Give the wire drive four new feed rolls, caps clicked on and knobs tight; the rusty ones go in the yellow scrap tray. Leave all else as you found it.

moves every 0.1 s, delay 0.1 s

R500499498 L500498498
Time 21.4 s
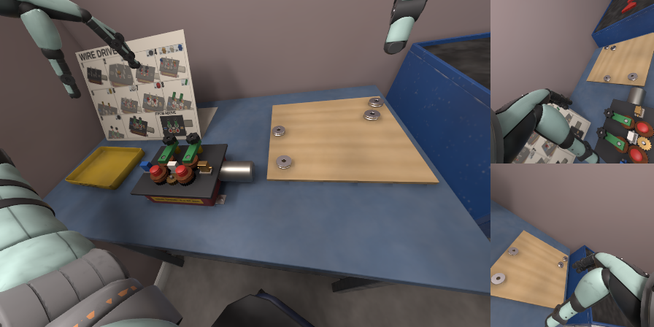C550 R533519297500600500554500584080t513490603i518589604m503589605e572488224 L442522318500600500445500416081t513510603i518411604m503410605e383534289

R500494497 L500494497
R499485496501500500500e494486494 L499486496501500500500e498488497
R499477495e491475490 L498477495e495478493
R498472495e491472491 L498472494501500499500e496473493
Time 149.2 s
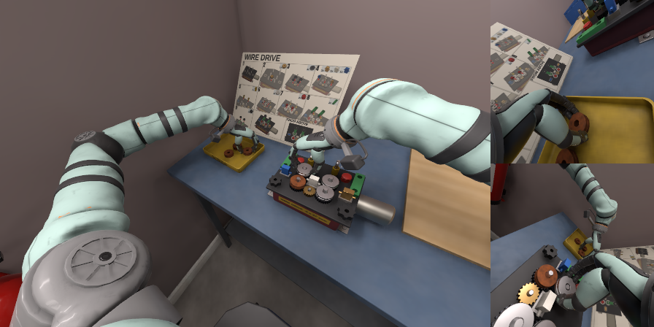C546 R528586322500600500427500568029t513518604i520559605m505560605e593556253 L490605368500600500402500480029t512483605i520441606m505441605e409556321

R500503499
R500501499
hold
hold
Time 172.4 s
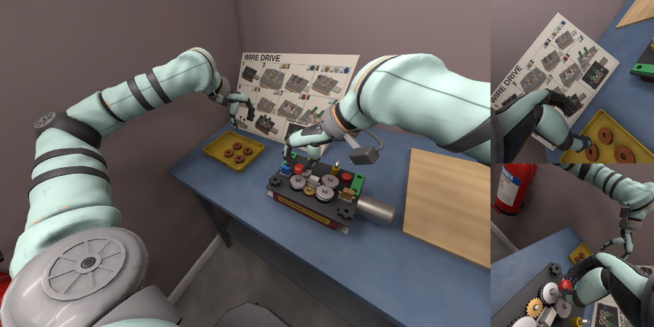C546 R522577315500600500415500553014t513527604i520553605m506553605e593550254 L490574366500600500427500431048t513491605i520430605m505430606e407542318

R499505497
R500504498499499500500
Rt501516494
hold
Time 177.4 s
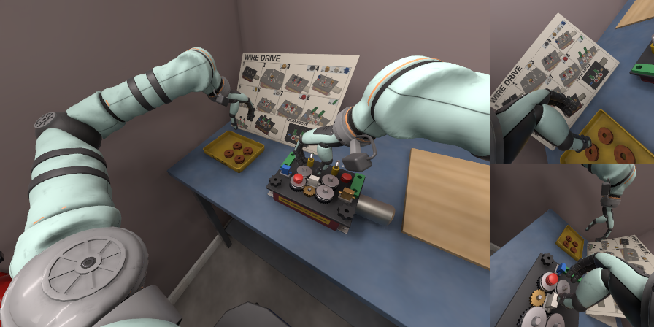C546 R530576315500600500447500585030t513518604i520561605m505561605e598544248 L490574366500600501427500431048t513491605i520430605m505430606e407542318

R528498500500538500500
R528500500500539500500
R527502501500539500500
R524504500500537500500
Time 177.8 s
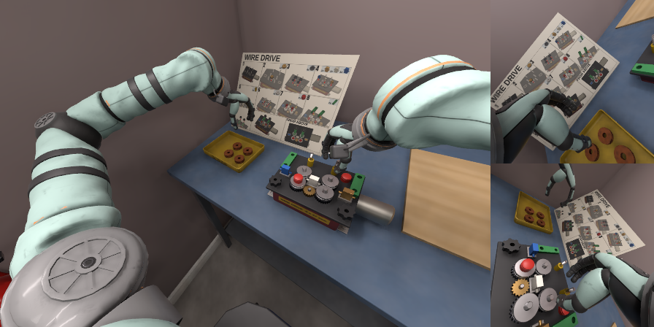C546 R542576316500600500504500600032t513517604i520561605m505561605e599533244 L490574367500600500427500431048t513491605i520430605m505430606e407542318

R520505499500535500500
R514506499500528499500
R508506499500520499500
R503507499499511500500
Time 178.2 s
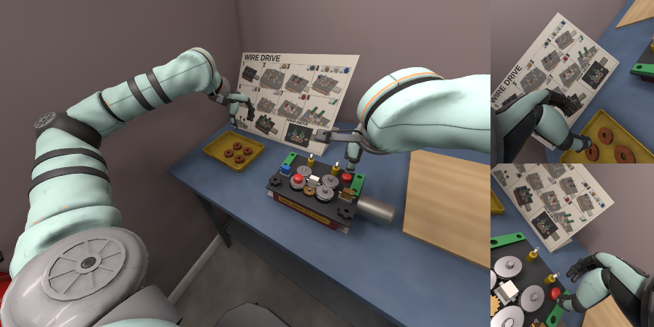C546 R551579316499600501552500585032t513517604i520561605m505561605e595525245 L490574367500600501427500431048t513491605i520430605m505430606e407542318

R500507499
R500505498
R500503498
hold
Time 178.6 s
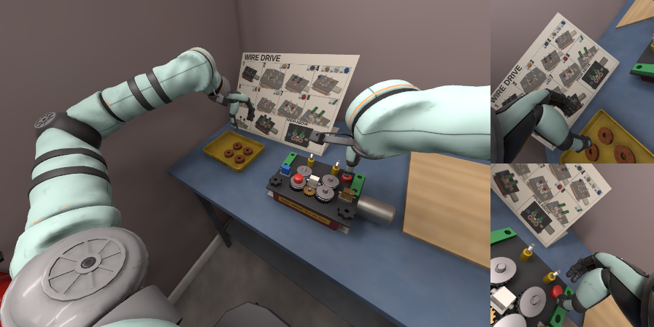C546 R552582316499600500560500580032t513517604i520561605m505561605e593525247 L490574366500600500427500431048t513491605i520430605m505430606e407542318

hold
hold
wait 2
R502503499501500499500
R503508499501499499500
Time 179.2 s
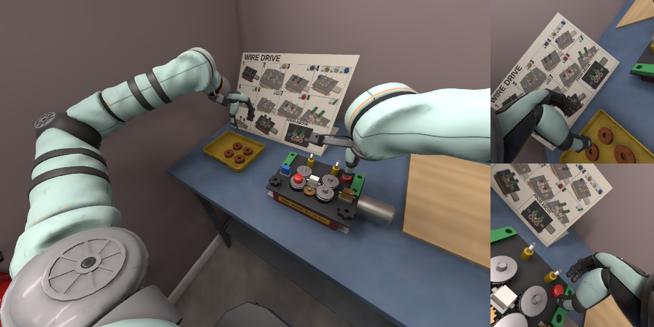C546 R552583316499600500560500580032t513517604i520561605m505561605e593525247 L490574367500600500427500431048t513491605i520430605m505430606e407542318

R502511499
R501512499
R500511499
R500507498
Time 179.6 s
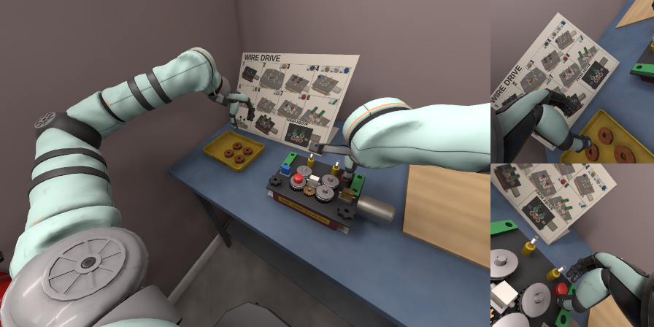C546 R553588317500600501559499580032t513517604i520561605m505561605e593528248 L490574367500600500427500431048t513491605i520430605m505430606e407542318

R500503498
hold
hold
hold
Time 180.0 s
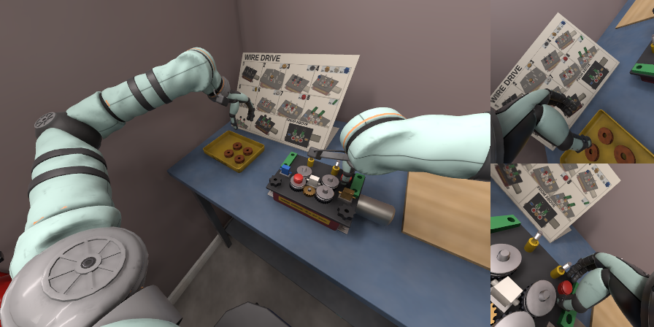C546 R553590317500600501559499581032t513517604i520561605m505561605e594530248 L490574366500600501427500431048t513491605i520430605m505430606e407542318

Rt500505500i500495500m500495500
Rt500510500i500490500m500489500
Rt500511500i500489500m500489500
Rt500502500i500499500m500499500
Rt500507498i500499499m500498498
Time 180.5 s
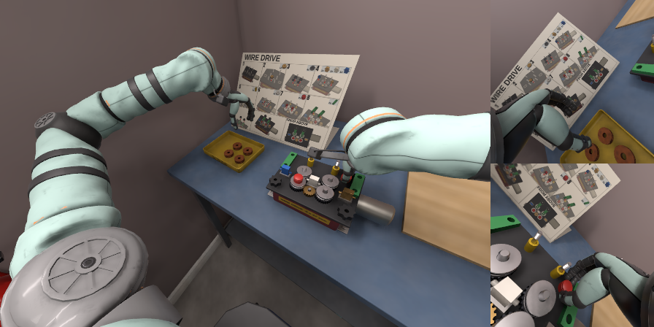C546 R553590317500600501559499580017t513524604i520553605m506553606e594530248 L490574366500600500427500431048t513491605i520430605m505430606e407542318

Rt501514496i499496498m499495497
Rt501517494i499493497m499492496
Rt501515495i499493498
R500497498t501515495i499491498m500491497
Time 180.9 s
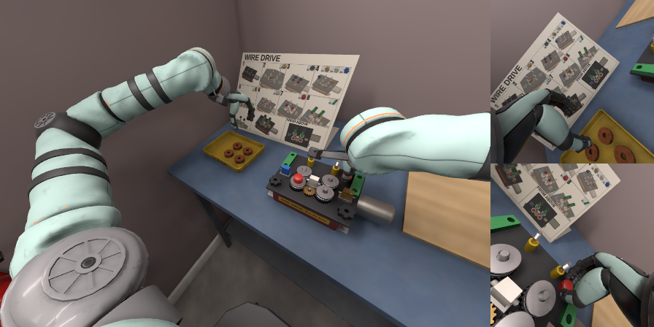C546 R553590317500600501559499580014t513527603i520553604m505554604e594530248 L490574367500600500427500431048t513491605i520430605m505430606e407542318

R501494498
R501490499
R500486499
R500482498
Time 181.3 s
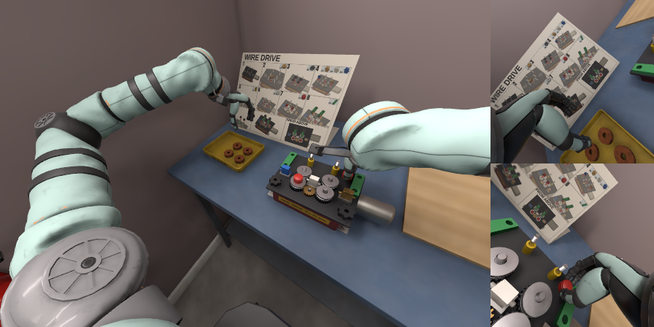C546 R553587317500600501559499580014t513527604i520553605m505553605e594529248 L490574366500600500427500431048t513491605i520430605m505430606e407542318

R500478498
R499479498500496500500e502498497
R496484496500487500500
R493489494500477500500
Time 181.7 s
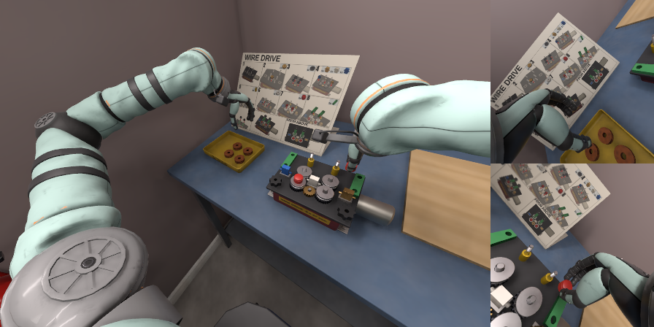C546 R552579316500600500555499584013t513526604i520553605m505553605e594525246 L490574367500600501427500431048t513491605i520430605m505430606e407542318

R489492491500468500500
R487493489500463500500
R486494489500462500500
R485496489499462501500
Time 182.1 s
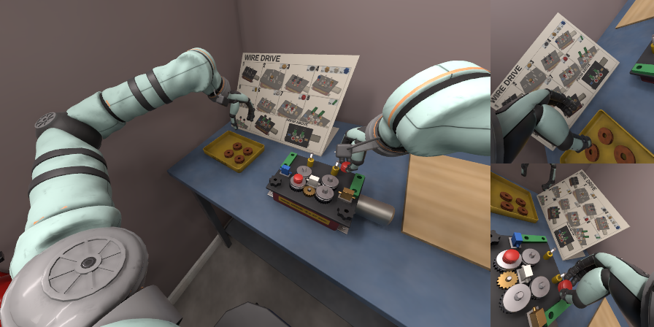C546 R547576313501600501509499600013t513526604i520553605m505553605e601532241 L490574367500600500427500431048t513491605i520430605m505430606e407542318

R485497489499462501500
R485498489500462501500
R485500488500462501500
R486501489500462501500
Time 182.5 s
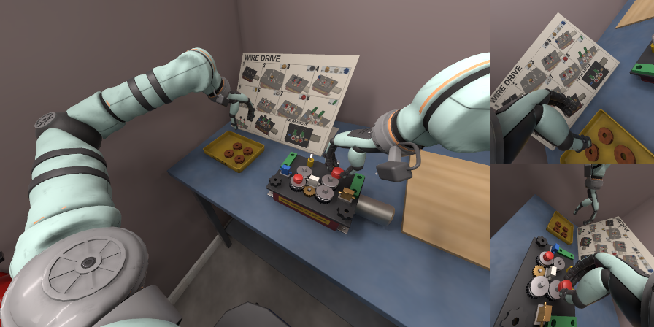C546 R540576309501600500452500588013t513526604i520552605m505553605e606541239 L490574367500600500427500431048t513491605i520430605m505430606e407542318

R487502491499462500500
R490504493499467500500
R495505495500476501500
R498504497500485501500
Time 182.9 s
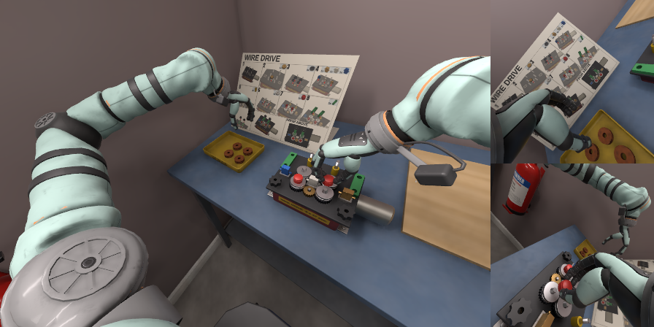C546 R536577306500600500415500552013t513526604i520552605m505553605e605549243 L490574367500600500427500431048t513491605i520430605m505430606e407542318

R499505498
R500504498
hold
hold
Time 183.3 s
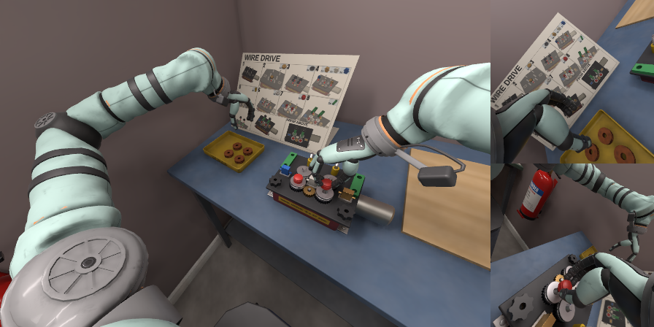C546 R535580305500600500410500545013t513526604i520552605m505553605e604553244 L490574367500600501427500431048t513491605i520430605m505430606e407542318

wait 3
R501500498
R501501498
R501504498
R500506498t500515495i498492497
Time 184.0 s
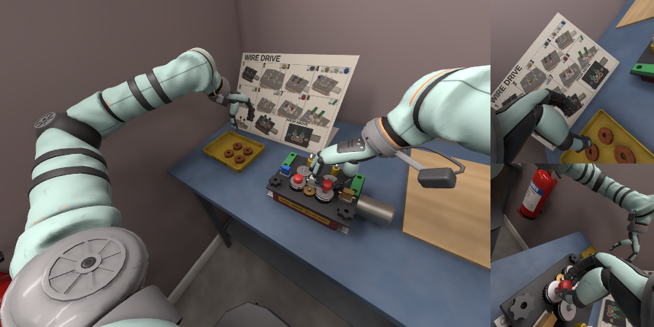C546 R536580305500600500411500545013t513526604i520552605m505553605e604553244 L490574367500600500427500431048t513491605i520430605m505430606e407542318

R500506498
R501505498500500499500
hold
R500500499
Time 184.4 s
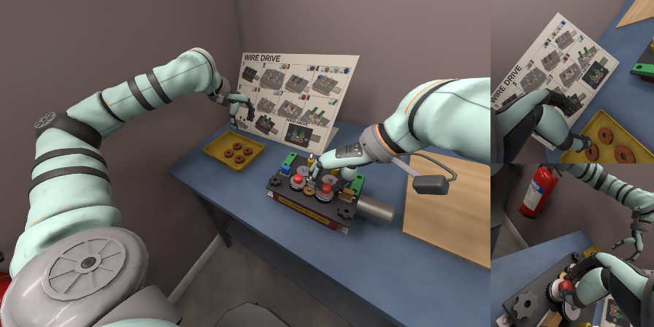C546 R536583305500600500411500545013t513526604i520552605m505553605e604555243 L490574367500600500427500431048t513491605i520430605m505430606e407542318

hold
hold
R500501498
R500504498
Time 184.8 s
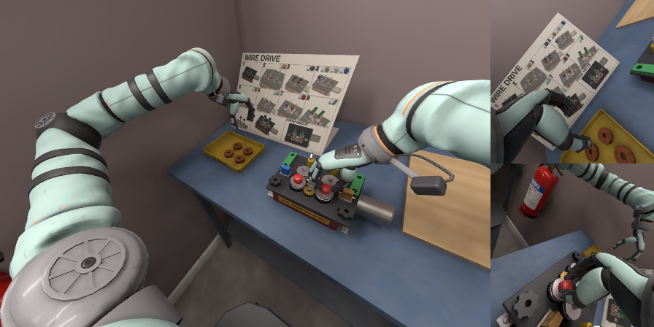C546 R536584305501600500411501545013t513526604i520552605m505553605e604555243 L490574367500600501427500431048t513491605i520430605m505430606e407542318

R500505499
R500507499
hold
R501505499
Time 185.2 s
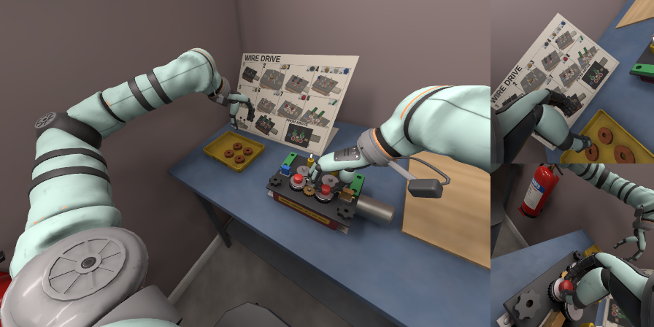C545 R536585305500600500411500545014t512526604i520552604m505553604e604556244 L490574367500600501427500431048t513491605i520430605m505430606e407542319

hold
hold
R501500499t501515495i499495498m500495498
R501497499500500500500t501511497i499496499m500496499
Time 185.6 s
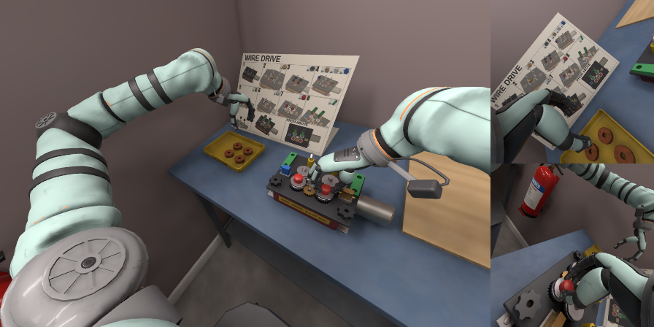C545 R536585305500600500411500545014t512525604i520552604m505552604e604557244 L490574367500600501427500431048t513491605i520430605m505430606e408542319

R501496499t501509498i499497500m500497500
R501495499t501506499i500498500m501498500
R500493499t500505499m501498500
R500491498t499504499i500498499
